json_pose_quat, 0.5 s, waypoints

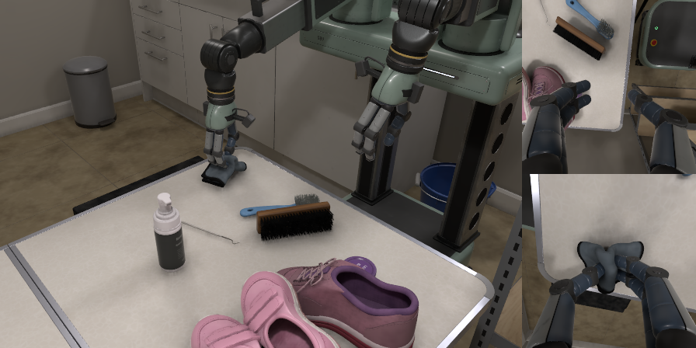R 581 -108 48, -1 -1 -100, 95 31 -1, 9, tips 0 -13 146, 12 13 147, -12 13 147. L 510 248 204, 5 -14 -99, -100 0 -5, 53, tips 0 36 146, 12 -34 147, -12 -34 147. Camera 1168 659 615, -57 -62 -54, -74 68 0
{"right": {"position": [0.581, -0.108, 0.048], "rotation": [0.002, -0.588, -0.809, 0.007], "gripper": 0.009, "thumb": [0.000, -0.013, 0.146], "index": [0.012, 0.013, 0.147], "middle": [-0.012, 0.013, 0.147]}, "left": {"position": [0.510, 0.248, 0.204], "rotation": [0.030, 0.704, -0.706, 0.068], "gripper": 0.053, "thumb": [0.000, 0.036, 0.146], "index": [0.012, -0.034, 0.147], "middle": [-0.012, -0.034, 0.147]}}

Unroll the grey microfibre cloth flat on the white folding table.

{"right": {"position": [0.582, -0.144, 0.067], "rotation": [-0.002, -0.446, -0.887, 0.120], "gripper": 0.007, "thumb": [0.000, -0.011, 0.145], "index": [0.012, 0.012, 0.146], "middle": [-0.012, 0.012, 0.146]}, "left": {"index": [0.012, -0.034, 0.146]}}
